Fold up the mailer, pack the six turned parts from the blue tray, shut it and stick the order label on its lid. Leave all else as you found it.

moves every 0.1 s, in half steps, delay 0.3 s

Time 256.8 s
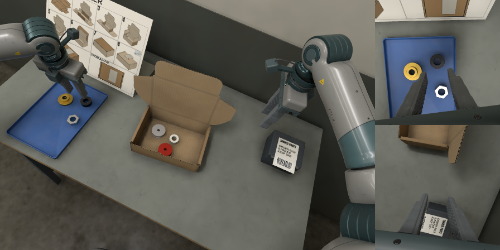C560 R580643338495600501526500596039e600596255 L428677372504599512595500470041e355606316

L453530513
hold
L489504501
hold
hold
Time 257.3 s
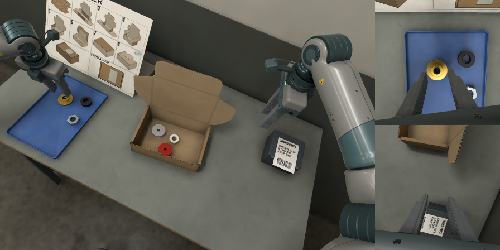C560 R580643338495600501526500596039e600596255 L415685376504599512596500471041e348610312

hold
L501518496e509504504
L503540497502500500500
L505558497
L504562499
L502544500
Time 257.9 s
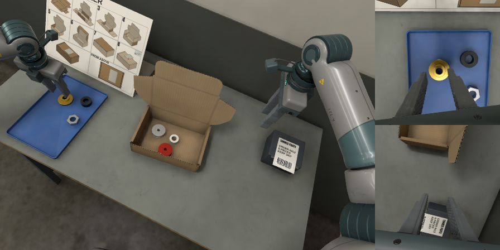C560 R580643338495600501526500596039e600596255 L415686376504599513596500472041e348610312

L500524500
hold
L499504498502500500480
hold
L499504498
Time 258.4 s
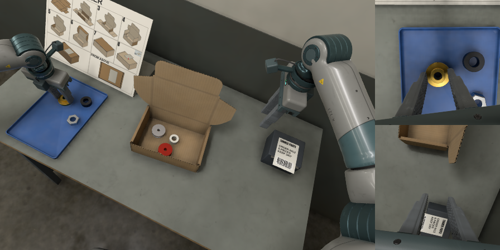C560 R580643338495600501526500596039e600596255 L415695377503599513596500472041e349614313

hold
hold
hold
L499504498500500500490
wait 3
L498482500
L500458500
L516428494
L539408483
